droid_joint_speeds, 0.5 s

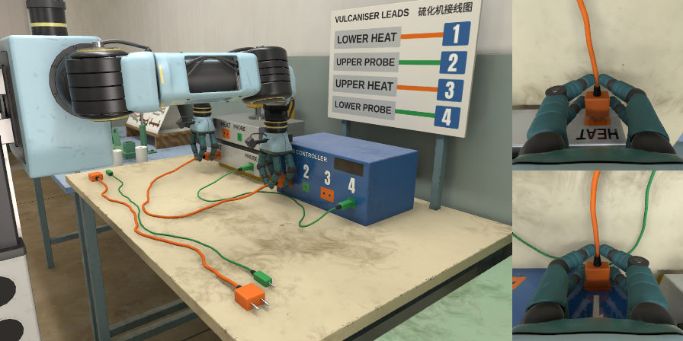R joints 92 13 -106 67 99 -78 -37, 542 -53 50, -2 0 -100, 0 100 0, 2, tips 19 -9 132, 19 9 132, -19 22 131, -19 -23 131. L joints 89 53 -99 83 91 -82 -61, 527 314 53, -3 1 -100, 2 100 1, 1, tips 19 8 131, 19 -10 132, -19 -23 131, -19 23 131. Torso joints 698. Base. Camera -110 -878 375, 56 78 -27, 81 -59 -1

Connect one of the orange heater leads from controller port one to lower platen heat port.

[0.00, 0.00, 0.00, 0.00, 0.00, 0.00, 0.00, 1.00, 0.000, 0.000, 0.000, 0.000, 0.000, 0.000, 0.000, 0.000, 0.000, 0.000, 0.000, 0.000, -0.01, -0.06, 0.01, -0.10, 0.01, 0.00, -0.04, 1.00, 0.000, 0.000, 0.000, 0.000, 0.000, 0.000, 0.000, 0.000, 0.000, 0.000, 0.000, 0.000, 0.000, 0.000, 0.000, 0.000]
